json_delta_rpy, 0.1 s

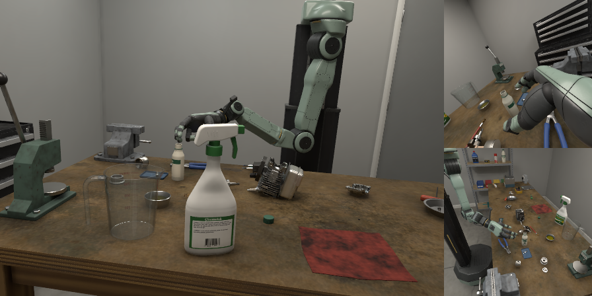R 460 -453 127, 86 6 -50, 15 -98 13, 89, tips 20 3 149, 31 113 150, 8 110 150, -13 48 79. Camera 1612 -198 376, -96 -13 -23, -15 99 5

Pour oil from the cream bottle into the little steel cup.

{"arm": {"position": {"x": 1.6, "y": -5.0, "z": -5.3}, "rotation": {"roll": 1.1, "pitch": -1.5, "yaw": -2.1}, "grip": 0.75, "thumb": {"thumb_x": -0.1, "thumb_y": -3.1, "thumb_z": -0.3}, "middle": {"middle_x": 0.0, "middle_y": 1.1, "middle_z": 0.0}, "ring": {"ring_x": 0.0, "ring_y": 0.0, "ring_z": 1.9}}}
